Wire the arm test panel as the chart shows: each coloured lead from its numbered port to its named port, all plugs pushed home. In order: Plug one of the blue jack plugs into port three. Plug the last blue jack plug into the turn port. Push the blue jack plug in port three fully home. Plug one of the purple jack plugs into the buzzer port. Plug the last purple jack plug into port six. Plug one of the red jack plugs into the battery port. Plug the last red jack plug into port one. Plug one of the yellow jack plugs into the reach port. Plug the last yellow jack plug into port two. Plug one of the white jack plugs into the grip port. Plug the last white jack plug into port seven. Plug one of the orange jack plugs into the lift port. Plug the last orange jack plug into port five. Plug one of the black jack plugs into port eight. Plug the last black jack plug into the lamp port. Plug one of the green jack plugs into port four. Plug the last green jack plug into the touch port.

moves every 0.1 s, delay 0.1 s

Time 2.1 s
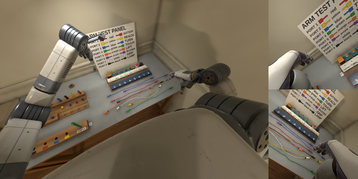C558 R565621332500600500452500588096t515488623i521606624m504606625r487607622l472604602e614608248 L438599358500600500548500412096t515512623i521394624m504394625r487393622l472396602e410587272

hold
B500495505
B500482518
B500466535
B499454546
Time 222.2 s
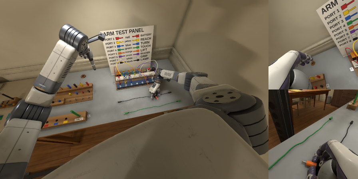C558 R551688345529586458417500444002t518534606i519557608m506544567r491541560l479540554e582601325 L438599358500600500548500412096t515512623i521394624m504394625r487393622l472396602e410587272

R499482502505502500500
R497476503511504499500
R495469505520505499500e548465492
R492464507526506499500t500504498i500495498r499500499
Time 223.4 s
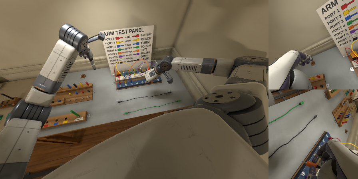C558 R531648367511587547406525476002t518534606i518556608m506545563r490543557l478542551e614571316 L438599358500600500548500412096t515512623i521394624m504394625r487393622l472396602e410587273

R472510540528501516500
R476524540528501518500
R483531533525500518500
R490532525521500517500
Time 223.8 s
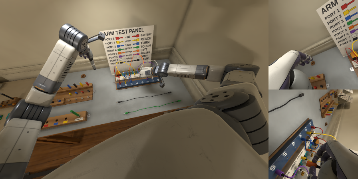C558 R520653383493565575402509483002t517534606i518556608m506545563r490543556l478542551e610584314 L438599358500600500548500412096t515512623i521394624m504394625r487393622l472396602e410587272

R497529518516501514500
R500524512512502510500
R501515507507501506500t501505498i501494497r500500499
R501508503t501503498i501496498
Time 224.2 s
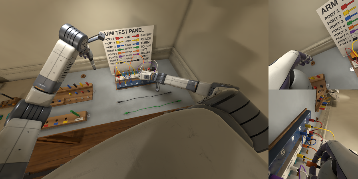C558 R518661389485551585401497485002t517534606i518556608m506545563r490543556l478542551e606599306 L438599358500600500548500412096t515512623i521394624m504394625r487393622l472396602e409587272

R501502501501501500500i501497498m500500502r500500501l501500501
Rm500499503r500499502l501499502
Rt500503499r500499502
Rr500499502l500499502
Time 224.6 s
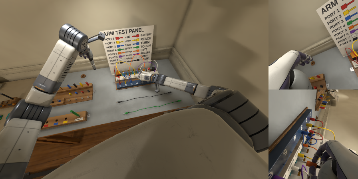C558 R518662389485550586401496485002t518534606i519557608m506544565r490542558l479541552e605603304 L438599358500600500548500412096t515512623i521394624m504394625r487393622l472396602e410587272

R500501501
R500506500501500500500
R499511500502499500500
R499516499
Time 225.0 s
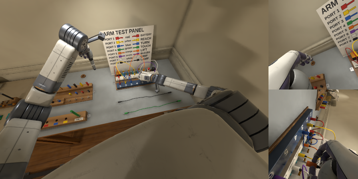C558 R518664389485549586401496485002t518534606i519557608m506544566r490541559l478540554e604604303 L438599358500600500548500412096t515512623i521394624m504394625r487393622l472396602e410587272

R500517500502499499500
R500516499
R500514499
R500511500
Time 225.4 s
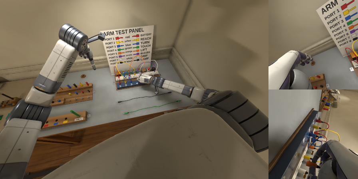C558 R518670389484547587401497484002t518534607i519557608m506544566r490542559l478540554e602608302 L438599358500600500548500412096t515512623i521394624m504394625r487393622l472396602e410587272

R499508500
R500506500
R500505500
R500505500
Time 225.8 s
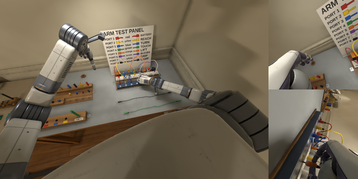C558 R518673389484547587401497484002t518534607i519557608m506544566r490542559l478540554e600609302 L438599358500600500548500412096t515512623i521394624m504394625r487393622l472396602e410587272

R500504500
R501504499
R501504499
Ri500496498m500500501
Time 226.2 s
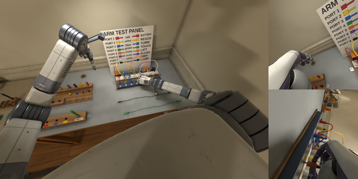C558 R518674389484547587401497484002t517534606i519557608m506544566r490542559l478540554e600610302 L438599358500600500548500412096t515512623i521394624m504394625r487393622l472396602e410587273

Rt501504498i500495498r500501499
Rt501505498m500501499r500501498l500501499
Ri501494497m500501498l500501498
Rt501506497i501493496m500501497r500501498
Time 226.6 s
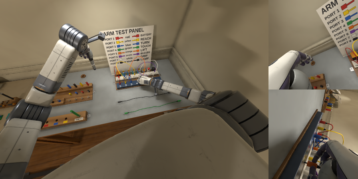C558 R518674389484547587401497484002t517534606i518557608m506545565r490542558l478541553e600610302 L438599358500600500548500412096t515512623i521394624m504394625r487393622l472396602e410587273

Rt502512494i502488493m500500499
R501502500t503519489i504482488r499500500l501500500
R501503500t504522486i503478484
R503504501t504523486i500478483r500500499
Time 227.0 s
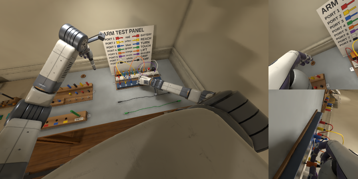C558 R518674389484547587401497484001t516535606i520557609m506545564r490543557l478541552e600610301 L438599358500600500548500412096t515512623i521394624m504394625r487393622l472396602e410587272

R501505501t505521487i503479484m500500499l500501499
R500507500
R500509500t505522486i505478483
R501511500
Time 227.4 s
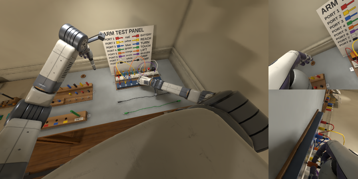C558 R518675389484547587401497484001t516535606i519556609m506545563r490543556l478542551e599611302 L438599358500600500548500412096t515512623i521394624m504394625r487393622l472396602e410587273

R501512500
R501512500
R500510500
R501511500
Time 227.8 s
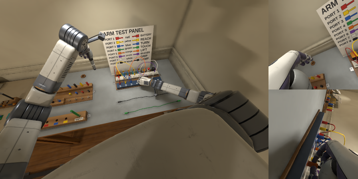C558 R518677390484546587401497484001t516535606i518556609m506545563r490543556l478542551e598612302 L438599358500600500548500412096t515512623i521394624m504394625r487393622l472396602e409587273

R501510499
R501507500
R500504500
R500501500
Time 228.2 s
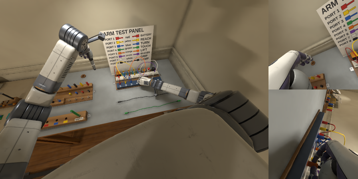C558 R518677389484547587401497484001t515535606i518556609m506545563r490543556l478542551e598611302 L438599358500600500548500412096t515512623i521394624m504394625r487393622l472396602e410587273

R500499499
hold
Rt504521487i505479485
Rt504517490i504483488m500501499r500501499l500500499
R500500500t503512493i503487491m500501498r500501498
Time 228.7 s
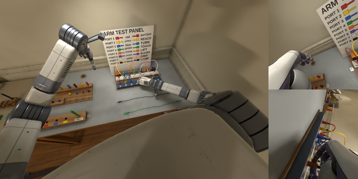C558 R518676389484547587401497484001t516535606i518556609m506546562r490544555l478542550e598611301 L438599358500600500548500412096t515512623i521394624m504394625r487393622l472396602e410587272

Rt502508496i502491495m500500499r500500499
R501500497t501503499i501497499m500499501r500500501
R502499494t500499500i500501500r500499501l500500501
R503498490t499497501i499503500
R503495488t500495500i499505499
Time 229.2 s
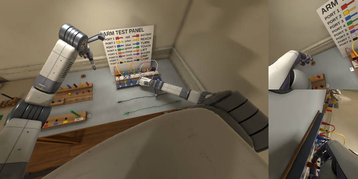C558 R519676387484547587401497484002t516534607i519557610m506545563r490543556l478542550e599611300 L438599358500600500548500412096t515512623i521394624m504394625r487393622l472396602e410587272

R503492485t501494500i499509499m500499505r500499504l500500501
R503488484i499507499m500498507l501498503
R503484483498496500500t501499500i500503499m500499507r500500505l501497506
R503481483496490499500m500500506r500500504l501499503
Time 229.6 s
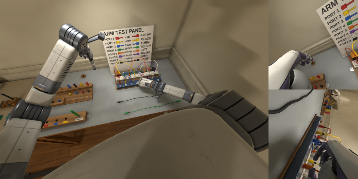C558 R520672380483548586402497482011t517528607i517566608m506543569r490542560l478540554e605609296 L438599358500600500548500412096t515512623i521394624m504394625r487393622l472396602e410587273

R503480484494483497500m500501504r500500503l501498503
R503481484493479495500l501499503
R506481484493477493500m500500502r500500502e510435542
R509482483493476492500m500500501e505444532
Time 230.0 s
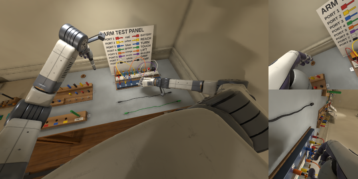C558 R520664373465556576409501458011t517529607i518566608m506544574r490542564l479538558e612586311 L438599358500600500548500412096t515512623i521394624m504394625r487393622l472396602e409587272

R511483481493476491500l500500501e503454522
R514485481493476490500r500499501e503463514
R517488483494476488500
R520491485496477487500l500501501
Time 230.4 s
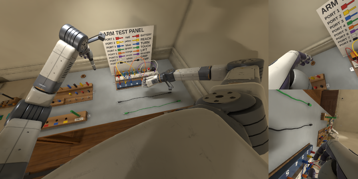C558 R525658365452566557428508431011t517529607i518566608m506544574r490541565l479538559e613571317 L438599358500600500548500412096t515512623i521394624m504394625r487393622l472396602e410587272

R522495488497478486500r500499501
R523497489497478485500
R525499491498478483500
R526500493499479482500
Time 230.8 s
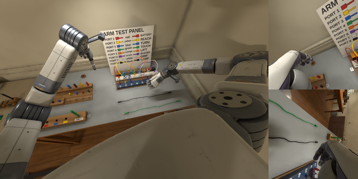C558 R534657360451577541454517413011t517529607i518566608m506544574r490540566l479539560e613566318 L438599358500600500548500412096t515512623i521394624m504394625r487393622l472396602e410587272

R526502495499481481500
R525504497499482480500
R525506497499483479500
R525507497499485478500
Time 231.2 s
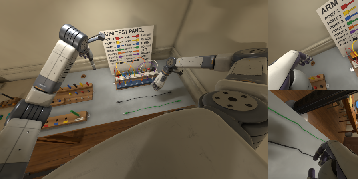C558 R545659358464588530483525405011t517529607i518566608m506544574r490540566l479539560e611565321 L438599358500600500548500412096t515512623i521394624m504394625r487393622l472396602e410587272

R525508497499486477500
R524510497499487477500
R523511498499488476500
R522512498499489475500
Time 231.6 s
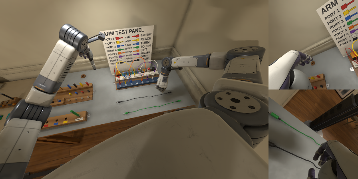C558 R555663356487596524508526404011t517529607i518566608m506544574r490540566l479539560e607567325 L438599358500600500548500412096t515512623i521394624m504394625r487393622l472396602e410587272

R521513499498491475500
R521515499497492475500
R520517498497493474500
R518517498496494474500
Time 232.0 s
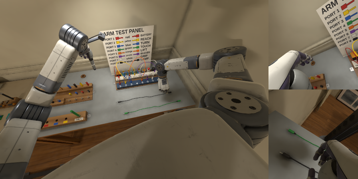C558 R565668356517596522527517405011t517529607i518566608m506544574r490540566l479539560e598571331 L438599358500600500548500412096t515512623i521394624m504394625r487393622l472396602e410587272

R516517498496496476500
R515516499496497479500e469516513
R512513499496498484500e474511510
R507509500497499489500e478509508
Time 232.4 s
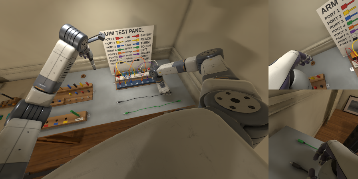C558 R572674355543588519535503406011t517529607i518566608m506544574r490540566l479539560e586578335 L438599358500600500548500412096t515512623i521394624m504394625r487393622l472396602e410587272

R503505500499500494500e488505504
hold
hold
hold
R506502502500503500500
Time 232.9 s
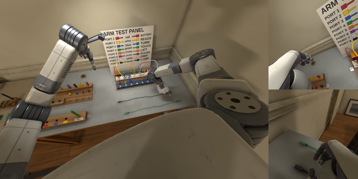C558 R573675355548586518535500406011t517529607i518566608m506544574r490540566l479539560e583579336 L438599358500600500548500412096t515512623i521394624m504394625r487393622l472396602e410587272

R511505505500506500500
R518511508500508500500
R520516509500507500500
R517519507
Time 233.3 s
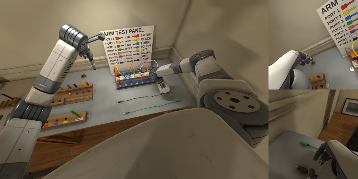C558 R578678357549586514527500404011t517529607i518566608m506544574r490540566l479539560e583581336 L438599358500600500548500412096t515512623i521394624m504394625r487393622l472396602e410587272

R511520504
R505518502
R502514500
R501508498
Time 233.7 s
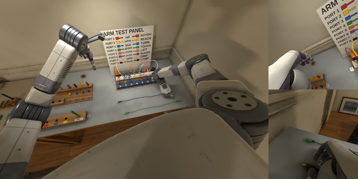C558 R582686359550586513525500403011t517529607i518566608m506544574r490540566l479539560e579586335 L438599358500600500548500412096t515512623i521394624m504394625r487393622l472396602e410587272

R501504495
R502501493
R503500492
R502500492
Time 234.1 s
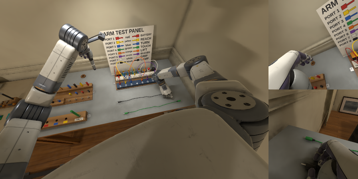C558 R583687357550586513525500403011t517529607i518566608m506544574r490540566l479539560e581586334 L438599358500600500548500412096t515512623i521394624m504394625r487393622l472396602e410587272

R501500494
R500500498
R500501502
R500503503
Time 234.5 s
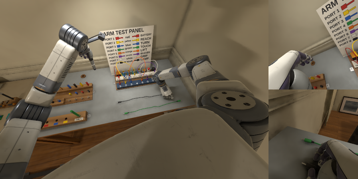C558 R583687355550586513525500403011t517529607i518566608m506544574r490540566l479539560e582586334 L438599358500600500548500412096t515512623i521394624m504394625r487393622l472396602e410587272

R500505501
hold
hold
hold
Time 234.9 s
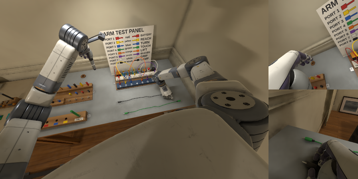C558 R583689356550586513525500403011t517529607i518566608m506544574r490540566l479539560e581587334 L438599358500600500548500412096t515512623i521394624m504394625r487393622l472396602e410587272

Rt500505500i500495500
hold
Ri500495500
Ri501495500
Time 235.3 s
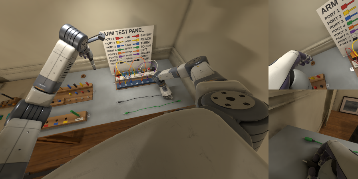C558 R583689356550586513525500403005t517533607i518562608m506544574r490540566l479539560e581587334 L438599358500600500548500412096t515512623i521394624m504394625r487393622l472396602e410587272

Ri501495500
Rt500499500i500499500
Rt500500498i500499498r500500499l500500499
Rt501503497i501497497m500500497r500500497l500500497
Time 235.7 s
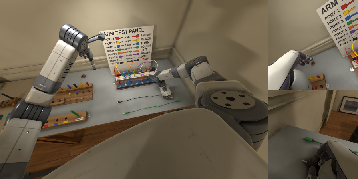C558 R583689356550586513525500403004t517533607i518559608m506544574r490540566l479539560e581587334 L438599358500600500548500412096t515512623i521394624m504394625r487393622l472396602e410587272

Rt501505497i501495497l501500497
Rm500500497r500500497
Rt500505499i500495499m500500497r500500497l501501498
Rm500500497l500500498
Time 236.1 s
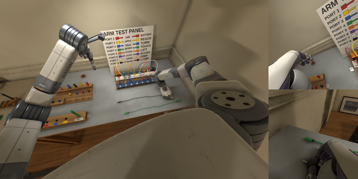C558 R583689356550586513525500403002t518534605i519557607m507544571r490540562l479539557e581587334 L438599358500600500548500412096t515512623i521394624m504394625r487393622l472396602e410587272

Ri501494498m500500497r500500497l500500498
Rt501506498i501493497m500500497r500500497l500500498
hold
Rm500500497r499501498l500501498
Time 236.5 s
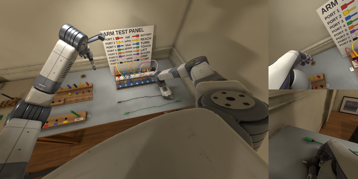C558 R583689356550586513525500403001t517534606i518557608m507544566r491540559l479540553e581587334 L438599358500600500548500412096t515512623i521394624m504394625r487393622l472396602e410587272

hold
hold
R500497500m500501498r500501499l500501498
R500493500500501501500
R500488500499501505500
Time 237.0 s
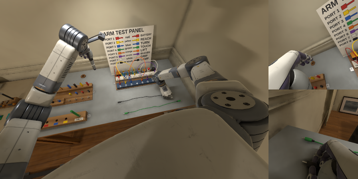C558 R583687356549586513525500403002t517534606i518557608m507545563r490541557l478542551e582586334 L438599358500600500548500412096t515512623i521394624m504394625r487393622l472396602e410587272

R499484500498502510500r500501499
R498480500496503516500
R498476500495504520500
R496473500495506523500
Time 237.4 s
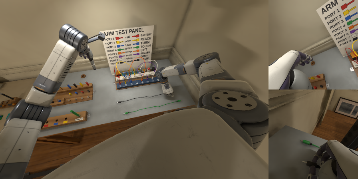C558 R582680355532594507521500402002t517534606i518557608m507545563r490542556l478542551e591579332 L438599358500600500548500412096t515512623i521394624m504394625r487393622l472396602e410587272

R494470500495507523500
R492468500494508523500
R491468501494510522500
R490469501494511521500
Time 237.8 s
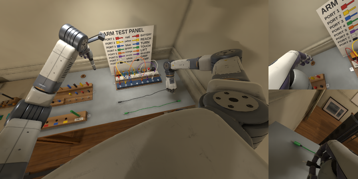C558 R577668355502600498511497401002t518534606i518557608m507545563r490542556l478542551e602571327 L438599358500600500548500412096t515512623i521394624m504394625r487393622l472396602e410587272

R490470501494512520500
R489470502494514520500
R489471502494515519500
R488471503494516517500
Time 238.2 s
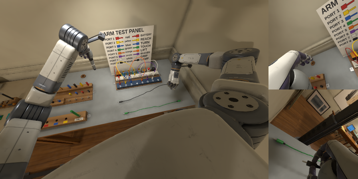C558 R572656355474596492494490401002t518534606i518556608m507545563r490542556l478542551e608567323 L438599358500600500548500412096t515512623i521394624m504394625r487393622l472396602e410587272

R488471505494518516500
R488471507495520515500
R488473509496520513500
R488475514498521512500
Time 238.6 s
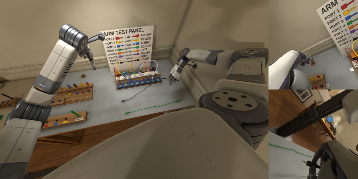C558 R566644358454589494472479406002t518534606i518556608m507545563r490542556l478542551e612565320 L438599358500600500548500412096t515512623i521394624m504394625r487393622l472396602e410587272

R488478519499522510500
R490484523501523508500
R492491527502523507500
R493500529504524506500
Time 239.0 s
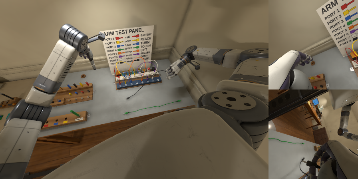C558 R561637367444582510447475419002t518534606i518556608m507545563r490542556l478542551e615563317 L438599358500600500548500412096t515512623i521394624m504394625r487393622l472396602e410587272

R494507530505524505500
R494513528507524503500
R495517526509523502500
R495520524511522501500
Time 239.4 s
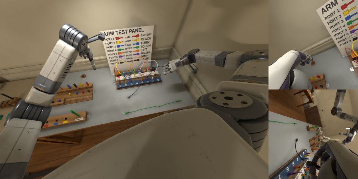C558 R559641379447578535425477438002t518534606i518556608m507545563r490542556l478542551e616564315 L438599358500600500548500412096t515512623i521394624m504394625r487393622l472396602e410587272

R496522523512522501500
R495524521513521500500
R495525520514521499500e500505498
R494526519516520498500e498509500
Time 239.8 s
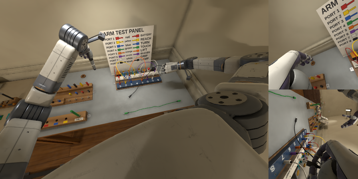C558 R557650389461569560410485459002t518534606i518556608m507545563r490542556l478542551e617566314 L438599358500600500548500412096t515512623i521394624m504394625r487393622l472396602e410587272

R495527517516519498500
R495525514515516498500
R496522512514514498500
R497516509512511498500
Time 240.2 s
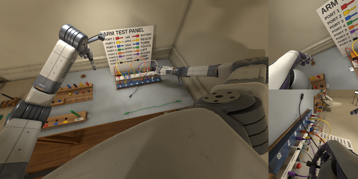C558 R556659396478556580403493478002t518534606i519556608m507545563r490542556l478542551e615573314 L438599358500600500548500412096t515512623i521394624m504394625r487393622l472396602e410587272

R498512505509508498500
R499507502
hold
hold
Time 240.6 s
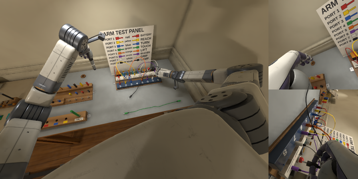C558 R556662398485550585401496485002t518534606i519556608m507545563r490542556l478542551e614577313 L438599358500600500548500412096t515512623i521394624m504394625r487393622l472396602e410587272

hold
R499505500501500499500
R500510499502500499500
R500515499502499499500
